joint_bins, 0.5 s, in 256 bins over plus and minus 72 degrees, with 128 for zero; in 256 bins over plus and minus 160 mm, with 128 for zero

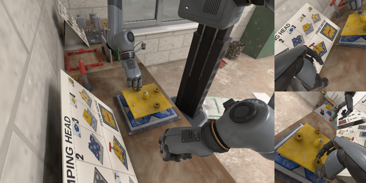R joints 86 46 -118 86 -39 14 128, 541 -10 863, -1 -1 -100, 40 92 -1, 10, tips 15 28 123, 25 63 125, 6 45 64, -13 42 57. L joints 69 57 -101 42 -21 52 94, 686 325 915, 0 0 -100, -57 82 0, 24, tips 17 -19 124, 26 -74 125, 6 -44 75, -13 -41 66. Torso joints 698. Camera 906 402 1324, -51 -55 -66, -75 66 2

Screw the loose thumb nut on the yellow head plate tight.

169 99 81 161 208 64 158 0 130 129 128 128 129 128 128 128 128 128 129 127 129 129 128 130 127 127 129 64 128 128 128 128 128 128 128 128 128 128 128 128 126
